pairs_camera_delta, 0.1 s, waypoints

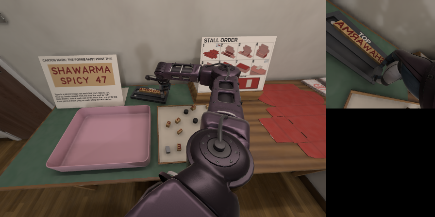R -3 -93 696, -5 81 59, 21 -57 80, 13, tips 13 21 104, 13 56 105, 6 38 53, -9 36 47, -18 35 42. Base. Head -49 49. Camera 522, 0 -66 -75

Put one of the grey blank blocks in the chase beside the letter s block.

position x=-1 y=+6 z=+7 rotation rx=+0.0 ry=-0.2 rz=-0.2 grip=-13 thumb thumb_x=+2 thumb_y=+16 thumb_z=-5 index index_x=+3 index_y=-16 index_z=-5 middle middle_x=+0 middle_y=+0 middle_z=+0 ring ring_x=+0 ring_y=+0 ring_z=+0 little little_x=+1 little_y=-1 little_z=+1 | base forward=+0 left=+0 turn_left=+0.0 | head pan=+0.1 tilt=+0.0
